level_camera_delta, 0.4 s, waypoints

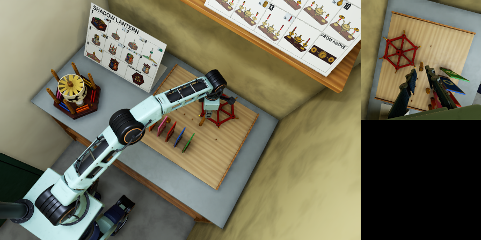R 259 1116 451, 13 99 -1, -4 0 -100, 30. Base. Camera 1321, 11 93 34, 99 -12 0

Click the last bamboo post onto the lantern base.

R501564500499500499500 B500500500
